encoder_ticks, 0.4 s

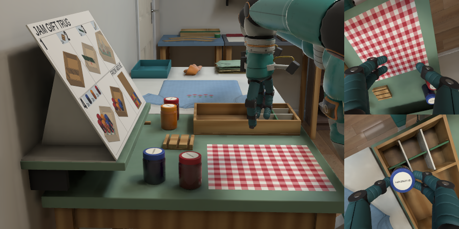R joints 109 97 -54 140 123 -91 4, 313 -226 95, -17 9 -98, 37 93 2, 39, tips 0 -28 144, 12 29 146, -12 28 146. L joints 144 84 -84 131 -62 90 144, 378 185 138, 0 0 -100, 39 92 0, 58, tips 0 38 145, 12 -36 147, -12 -37 147. Torso joints 306. Base. Camera 508 1115 427, 6 -95 -29, -100 -6 -1
3287,3149,1437,3636,3447,1011,2096,39,0,-28,144,12,29,146,-12,28,146,3685,3008,1091,3536,1344,3068,3681,58,0,38,145,12,-36,147,-12,-37,147,306,0,0,2048

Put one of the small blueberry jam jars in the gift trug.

3271,3149,1430,3644,3428,1025,2094,25,0,1,133,12,4,138,-12,4,138,3685,3008,1091,3536,1344,3068,3681,58,0,38,145,12,-38,147,-12,-37,147,306,0,0,2048
